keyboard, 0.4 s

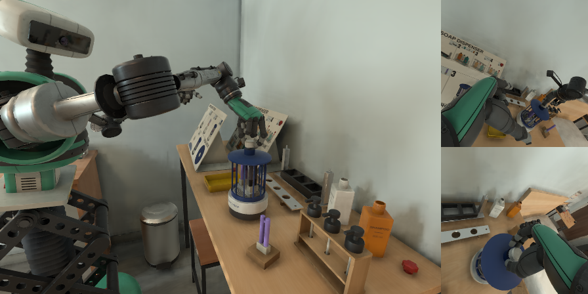R 92 201 664, 0 100 1, 83 1 -56, 28, tips 15 26 124, 24 68 125, 7 71 126, -10 40 66, -22 39 59. L -135 91 896, 46 37 -81, -87 2 -49, 72, tips 15 12 123, 15 -106 124, 6 -44 74, -10 -40 67, -21 -39 60. Camera 442, 0 31 95, 100 0 0

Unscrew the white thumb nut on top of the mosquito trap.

R> d1 r2 s1 q34 x21 thumb 0 9 -2 index -1 -3 -1 middle 0 -5 -2 ring 0 0 -2 little 1 0 -2 L> x1
